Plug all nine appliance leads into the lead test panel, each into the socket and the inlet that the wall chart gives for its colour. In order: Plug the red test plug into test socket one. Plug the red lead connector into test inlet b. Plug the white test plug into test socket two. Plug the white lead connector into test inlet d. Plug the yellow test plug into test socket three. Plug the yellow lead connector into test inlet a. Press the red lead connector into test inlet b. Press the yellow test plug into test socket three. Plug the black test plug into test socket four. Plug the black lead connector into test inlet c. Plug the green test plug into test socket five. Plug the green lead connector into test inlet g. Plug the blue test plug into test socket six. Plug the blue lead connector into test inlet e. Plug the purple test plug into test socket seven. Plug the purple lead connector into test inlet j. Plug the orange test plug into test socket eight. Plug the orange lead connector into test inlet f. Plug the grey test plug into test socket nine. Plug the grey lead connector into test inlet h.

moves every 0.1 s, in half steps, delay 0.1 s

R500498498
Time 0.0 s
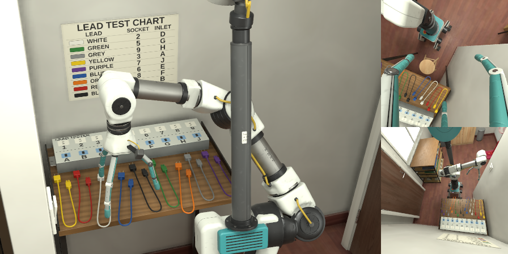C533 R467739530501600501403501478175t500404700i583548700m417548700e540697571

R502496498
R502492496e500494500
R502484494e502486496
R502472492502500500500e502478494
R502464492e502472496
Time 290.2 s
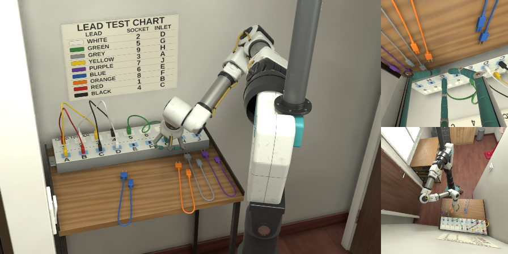C533 R490794658487584552414464537023t500482699i516509699m484509700e564692670

R473512465531418451500
R471514467533420451500
R467514469533420451500
R465516471535422449500
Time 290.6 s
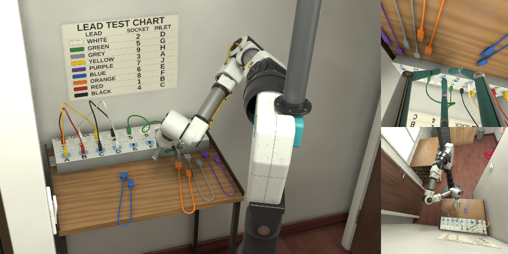C533 R485796654483578560401487488023t500482699i515509699m484509700e557701668

R463516473535422449500
R459516475537424447500
R457518477539426445500e450532479
R454518479541428443500
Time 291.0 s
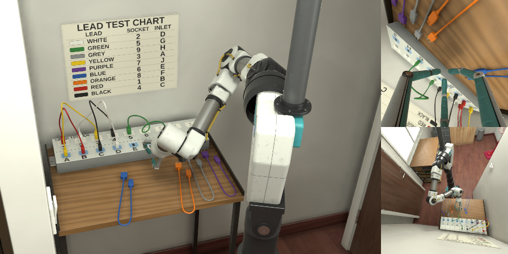C533 R479798650476572566418521447023t500482699i515509699m484509700e550709665

R452516481541432441500
R450516483543434439500
R450518483543436439500
R448520485543438439500
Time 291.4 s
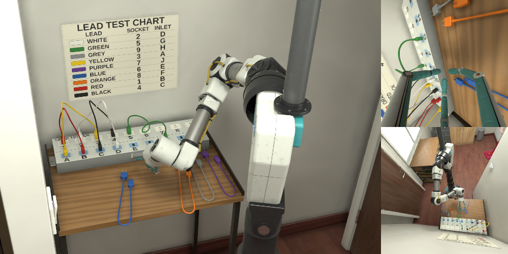C533 R470801647471564571456557431023t500482699i515509699m484509700e540715660

R446522487543440439500
R450518489539448445500
R458516491531458455500
R472510495521470470500e468498487
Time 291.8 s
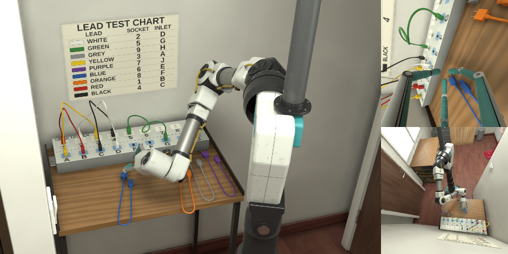C533 R461804646466556576503581441023t500482699i515509699m484509700e530719655

hold
hold
hold
R502498498
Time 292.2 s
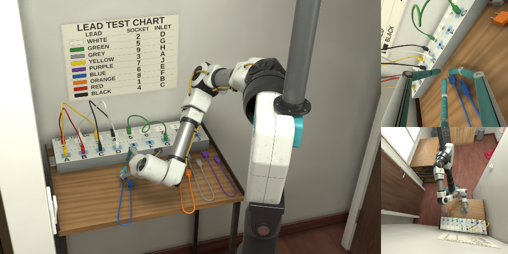C533 R456806645464554576521584451023t500482699i515509699m484509700e526719653

hold
R498500496t500497500i503501500m498502500
R486512494500506500500t500492500i508504500m493505500
R470530493500510500500t500492500
R464550499502512500500
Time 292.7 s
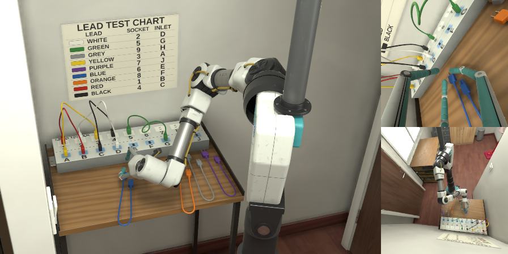C533 R455807645465554577520584450035t500476699i521512699m480512700e525719652

R466562505
R482556510500506500500
R494540510
R502522506
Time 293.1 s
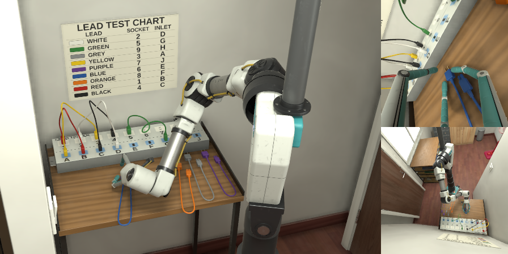C533 R450816646469553579518585450041t500473699i523513699m477514700e520725646

hold
R502502498m499501500
Rm499502500
Ri500503501m499503500
hold
R502500500t500505500i495500500m505499500
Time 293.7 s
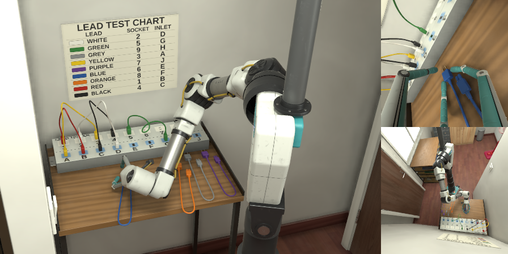C533 R451818647469554579518584449039t500473699i523511699m477511699e520726645

R502500502t500511500i490497500m510496500
Rt500512500i489496500m510496500
R502496502t500503499i495498499m504499499
Rt500505497i487495495m512495495
